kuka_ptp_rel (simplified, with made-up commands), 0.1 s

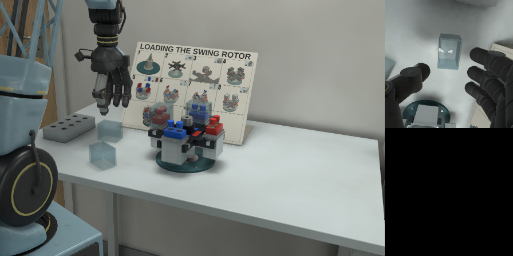R joints -17 17 21 110 -7 53 15, 541 327 119, 2 1 -100, 90 44 2, 57, tips 0 -41 176, 30 39 178, 0 39 178, -30 39 178. Torso joints 322. Base. Camera -213 -663 514, 70 61 -36, 67 -74 3

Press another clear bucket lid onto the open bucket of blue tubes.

PTP_REL {A1 -0.21, A2 0.45, A3 -0.09, A4 0.25, A5 -0.08, A6 -0.69, A7 0.72}
GRIP(57.8)
